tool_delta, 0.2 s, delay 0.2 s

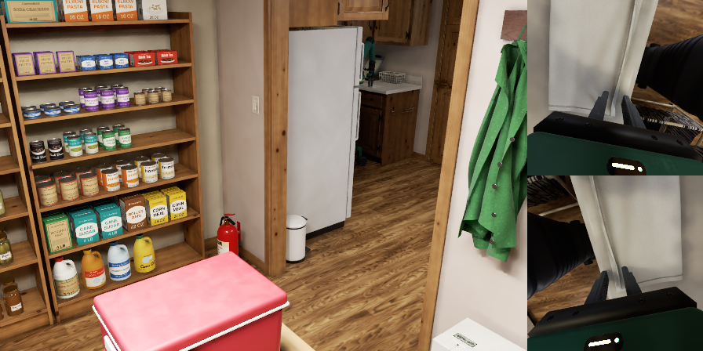R 1249 905 5550, 0 100 0, 83 0 56, 30. L 1141 904 5709, 0 100 0, -83 0 -56, 30. Base. Camera 944, 0 34 94, 100 1 0

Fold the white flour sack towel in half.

R500500465 L500500466 B500500500
